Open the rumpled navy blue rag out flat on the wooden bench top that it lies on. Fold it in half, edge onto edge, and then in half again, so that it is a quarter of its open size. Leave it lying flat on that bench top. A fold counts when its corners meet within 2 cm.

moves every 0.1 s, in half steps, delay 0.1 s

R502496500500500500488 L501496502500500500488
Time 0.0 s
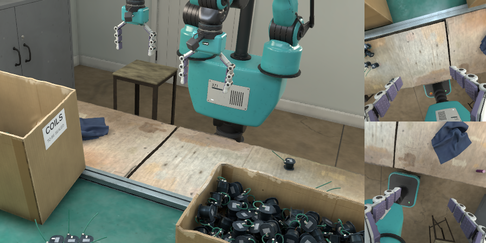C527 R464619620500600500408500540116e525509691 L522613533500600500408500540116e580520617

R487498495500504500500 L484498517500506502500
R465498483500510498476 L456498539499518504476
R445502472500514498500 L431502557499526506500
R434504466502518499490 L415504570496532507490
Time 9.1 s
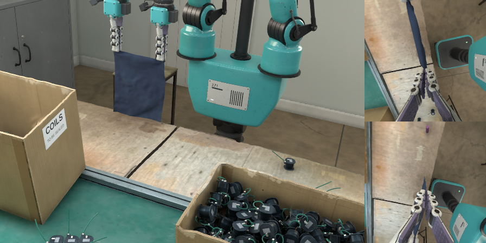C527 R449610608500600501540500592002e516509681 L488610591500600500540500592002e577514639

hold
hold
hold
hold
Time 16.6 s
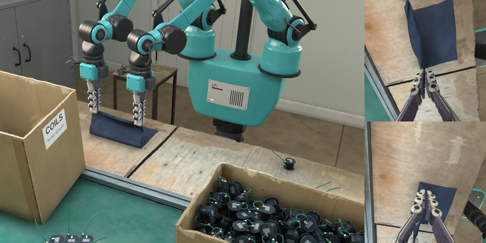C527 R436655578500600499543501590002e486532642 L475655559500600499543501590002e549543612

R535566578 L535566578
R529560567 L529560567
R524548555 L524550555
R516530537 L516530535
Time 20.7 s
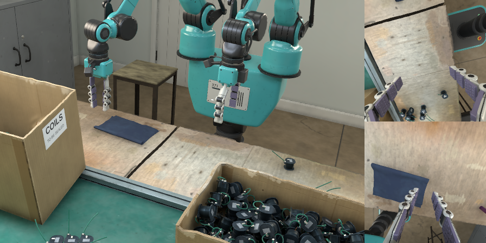C527 R437656587500600501410500543037e487529646 L541638543500600501543499590116e584519617

hold
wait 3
R500496502 L500498502
hold
hold
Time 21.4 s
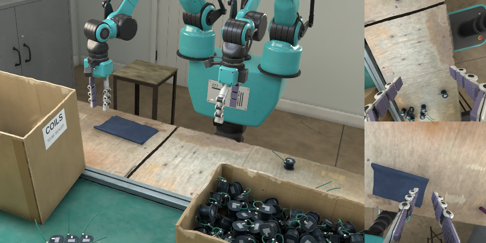C527 R437656587500600500410500543037e487529646 L541638543500600500543500590116e584519617

hold
R502498500
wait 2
R534492486498502500500
R567488471498506500500
R597486458500508500500
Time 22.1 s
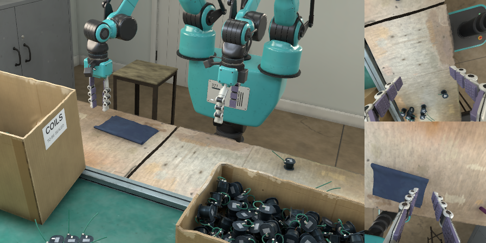C527 R437656586500600500410500543037e487529646 L541638543500600500543500590116e584519617

R610488453
R615492450500504500500
R617496448
R613500451
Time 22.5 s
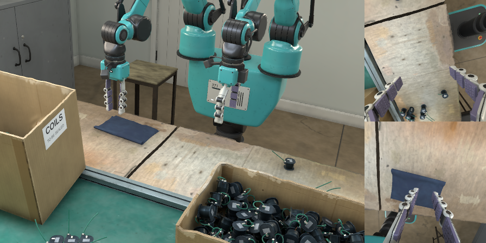C527 R454654579500600500411500546037e495527644 L541638543500600500543500590116e584519617

R606502454
R597504458
R583504463
R558502475
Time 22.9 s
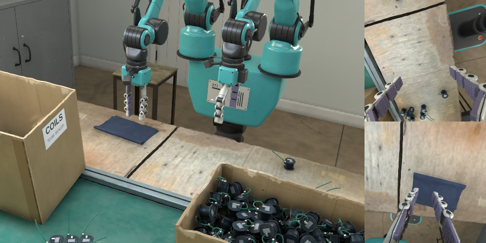C527 R471655570500600500412499547037e502526640 L541638543500600500543500590116e584519617

hold
hold
R504498501 L500496502
hold
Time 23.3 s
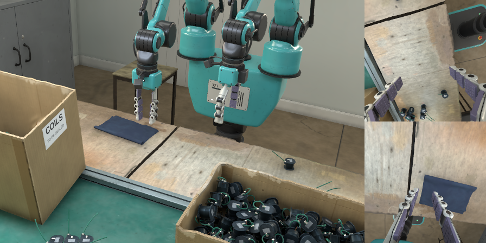C527 R478656567500600500412500547037e505527639 L541638543500600500543500590116e584519617

hold
R503516511
R507536520500502500500
R510550525
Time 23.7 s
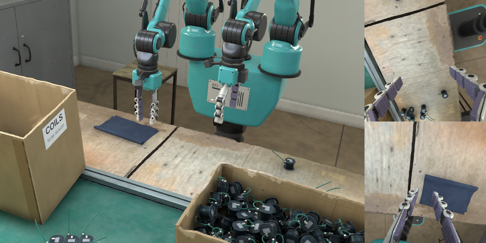C527 R479657568500600500412500547037e505527638 L541638543500600500543500590116e584519617

R509556523
R508556516
R505556512
R502548507
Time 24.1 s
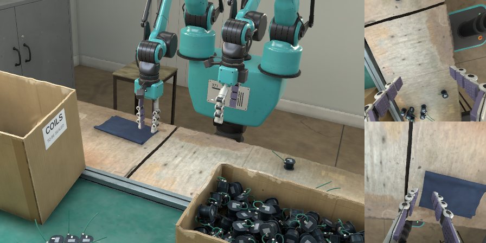C527 R480667571500600500412500547037e503531634 L541638543500600500543500590116e584519617

R501538504500500500492
R495522505
R487510509500500500479
R483502510
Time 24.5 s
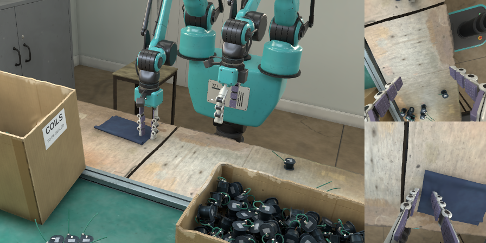C527 R480673572500600500412500547025e501535630 L541638543500600500543500590116e584519617

R484502508500500500492
R486504507500500500492
R490504506500500500495
R490504506
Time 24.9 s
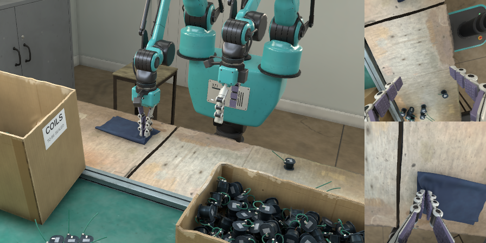C527 R477673573500600500412500547006e500535630 L541638543500600500543500590116e584519617

R492502506
R493490504
R493478504
R487460509496500493500
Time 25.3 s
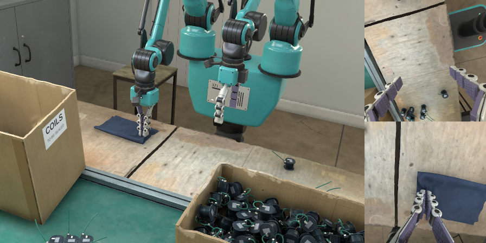C527 R476673574500600500412500547002e499535630 L541638543500600500543500590116e584519617

R478446515491500486500
R463440524487500476500
R447442530484500471500
R435454538483500469500
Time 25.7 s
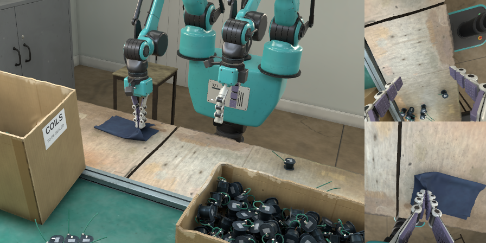C527 R472665576509600496412510547002e498531636 L541638543500600500543500590116e584519617

R426468542483500469500
R423486545482500471500
R423502545484500471500
R430516541487500476500
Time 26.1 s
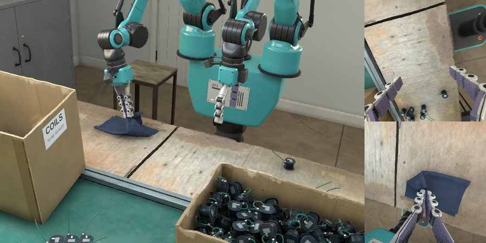C527 R460661583526596486416529545002e489529644 L541638543500600500543500590116e584519617

R440526537490500481500
R452530529493500486500
R464530522496500491500
R478522515
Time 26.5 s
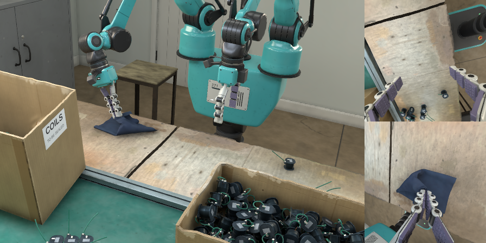C527 R450665588536591480420541543002e477535646 L540638543500600500543500590116e584519617

hold
hold
hold
hold
hold
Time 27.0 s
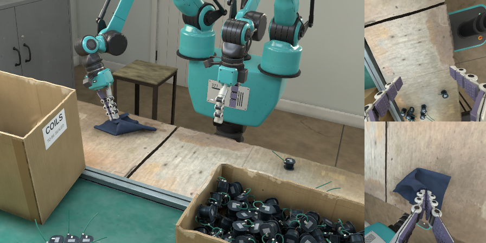C527 R448668590537591480420542543002e474538646 L540638543500600500543500590116e584519617

hold
hold
hold
hold
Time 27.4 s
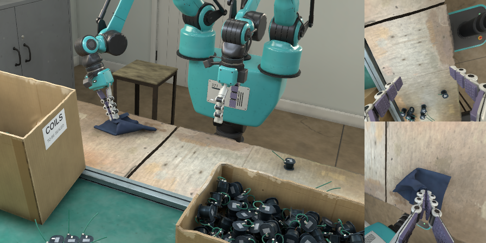C527 R448668590537591480420542543002e474538646 L540638543500600500543500590116e584519617

hold
hold
hold
hold
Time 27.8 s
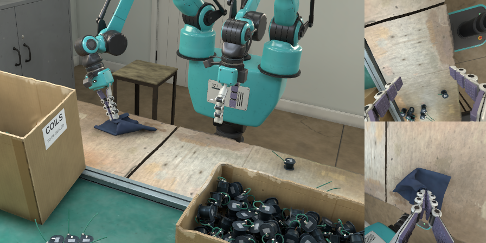C527 R448668589537591480420542543002e474538646 L540638543500600500543500590116e584519617

hold
hold
hold
hold
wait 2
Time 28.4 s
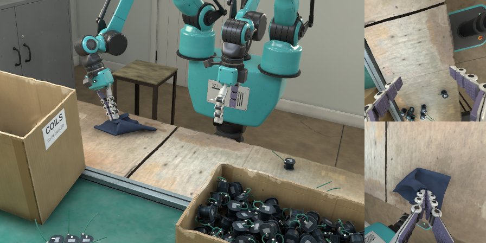C527 R448668589537591480420542543002e474538646 L540638543500600500543500590116e584519617

hold
hold
hold
hold
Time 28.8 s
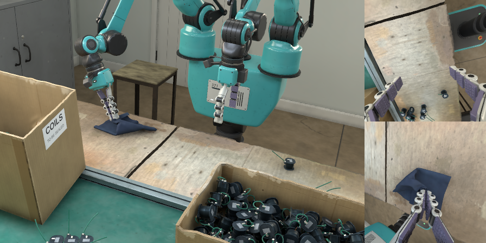C527 R448668589537591480420542543002e474538646 L540638543500600500543500590116e584519617

hold
hold
hold
hold
hold
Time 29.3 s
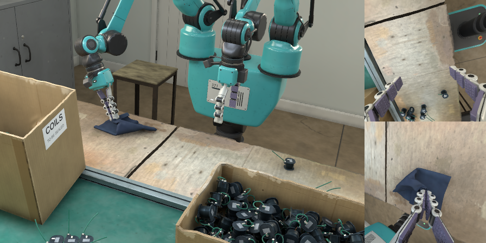C527 R448668589537591480420542543002e474538646 L540638543500600500543500590116e584519617

hold
hold
hold
hold
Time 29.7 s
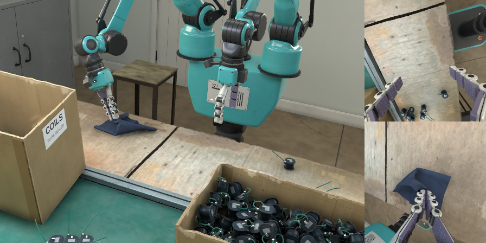C527 R448668589537591480420542543002e474538646 L540638543500600500543500590116e584519617

hold
hold
hold
hold
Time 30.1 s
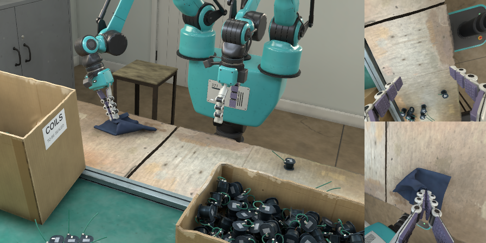C527 R448668589537591480420542543002e474538646 L540638543500600500543500590116e584519617

hold
hold
hold
hold
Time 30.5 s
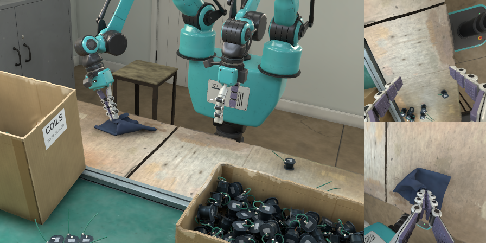C527 R448668589537591480420542543002e474538646 L540638543500600500543500590116e584519617

hold
hold
hold
hold
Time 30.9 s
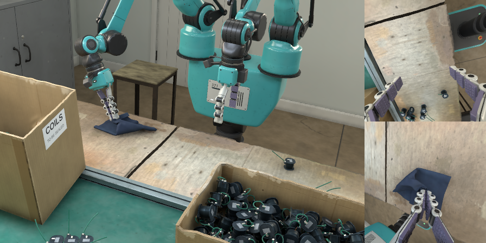C527 R448668589537591480420542543002e474538646 L540638543500600500543500590116e584519617

hold
hold
R514482495500500502500
R526470488502500507500
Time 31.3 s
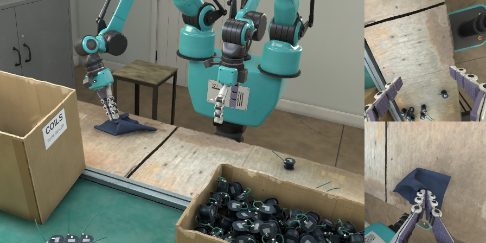C527 R448668589537591480420542543002e474538646 L540638543500600500543500590116e584519617

R543460477505500512500
R557460470508500516500
R571468464511500523500
R580478458514500528500
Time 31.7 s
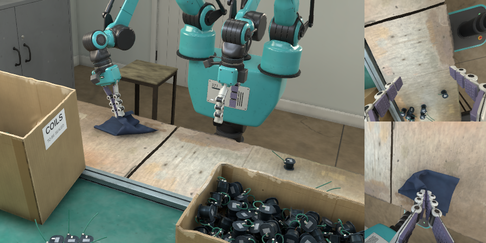C527 R455662586531594484418535544002e480533646 L541638543500600500543500590116e584519617

R587494453517500533500
R587510453518500535500
R581530456516500535500
R569546463515500530500
